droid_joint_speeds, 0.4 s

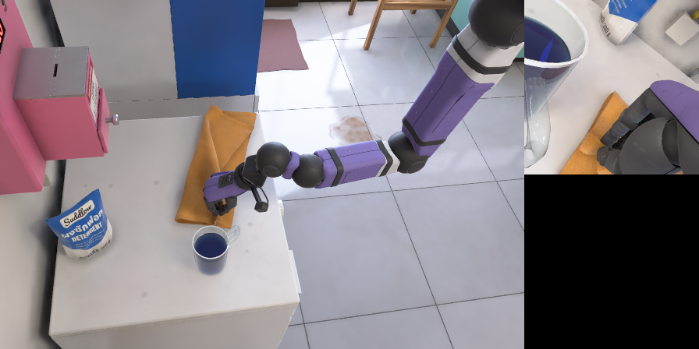R joints -11 0 102 29 -65 -10, 470 27 46, -3 1 -100, 98 -17 -3, 0, tips 16 45 121, 19 59 122, 4 53 125, -12 49 120, -28 51 106. Torso joints 403. Base. Camera 533 587 1009, -15 -56 -81, -99 14 9

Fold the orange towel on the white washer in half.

[0.01, -0.04, -0.07, -0.12, 0.10, 0.12, 1.00, 0.000, 0.000, 0.000, 0.000, 0.000, 0.000, 0.000, 0.000, 0.000, 0.000, 0.000, 0.000, 0.000, 0.000, 0.000, 0.000, 0.000, 0.000, 0.000]
